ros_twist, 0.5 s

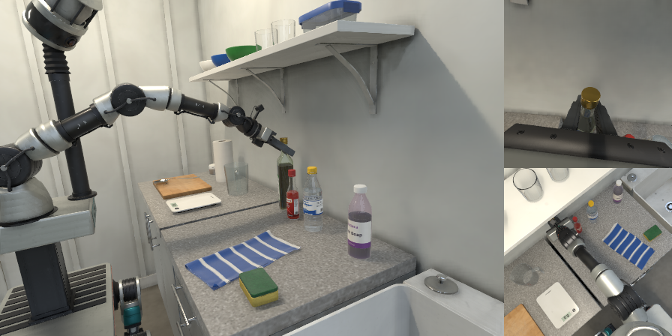R 68 889 232, 4 82 -57, 100 -5 0, 27. Camera 1058 249 438, -88 42 -22, 44 89 -7

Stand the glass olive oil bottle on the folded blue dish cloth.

twist: {linear: {x: 0.000, y: 0.000, z: 0.061}, angular: {x: 0.00, y: 0.00, z: 0.00}}
gripper: {position: 0.012}
